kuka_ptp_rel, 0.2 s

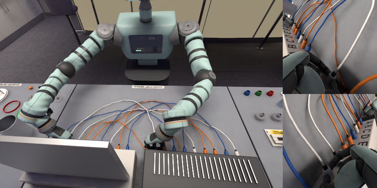R joints 66 51 -31 57 113 -92 -59, 660 -329 38, 34 -19 -92, 6 98 -19, 2, tips 14 28 90, 17 48 92, 6 38 52. L joints 78 28 -42 60 98 -88 -34, 654 67 36, 30 19 -93, 0 98 20, 2, tips 14 -29 90, 15 -48 91, 5 -38 53. Torso joints 203. Base. Camera 857 60 634, -65 -10 -75, -8 99 -6

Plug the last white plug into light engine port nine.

R: PTP_REL {A1 0.36, A2 -0.34, A3 -0.05, A4 -0.83, A5 -0.08, A6 -0.05, A7 -0.38}
R: GRIP(0.0)
L: PTP_REL {A1 0.04, A2 -0.07, A3 0.01, A4 -0.19, A5 0.00, A6 0.02, A7 -0.11}
L: GRIP(0.0)
L: SET_thumb({thumb_x 0.2, thumb_y -2.8, thumb_z -1.4})
L: SET_index({index_x 0.0, index_y 1.0, index_z -1.0})
